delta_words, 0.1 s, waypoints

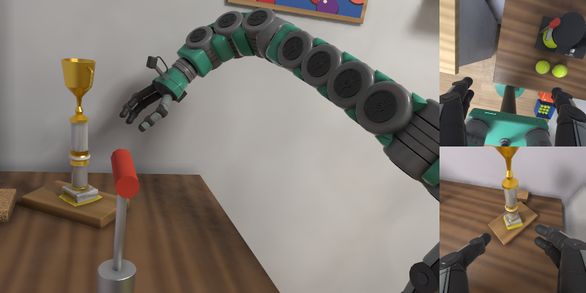R -164 223 918, -57 73 -38, -56 0 83, 73, tips 0 -45 146, 12 45 147, -12 44 147. L 174 136 147, 0 100 0, -44 0 90, 126, tips 0 75 145, 12 -74 147, -12 -74 147. Camera 426, 4 27 96, 99 -13 0

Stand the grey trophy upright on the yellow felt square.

R right 11 up 5 away 6 tipaway 1 tipright 2 open 1t500499500i500501500m500501500 L right 0
